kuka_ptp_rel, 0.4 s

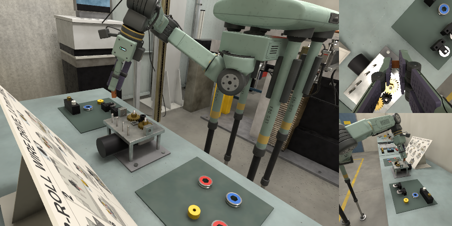R joints 68 114 -69 109 -80 100 89, 693 -106 185, 24 -24 -94, -70 -72 0, 11. Torso joints 618. Base. Camera 958 459 390, -60 -68 -43, -77 63 9

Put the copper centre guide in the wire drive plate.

PTP_REL {A1 -6.41, A2 5.10, A3 -4.12, A4 -0.66, A5 2.78, A6 2.97, A7 20.42}
GRIP(0.0)
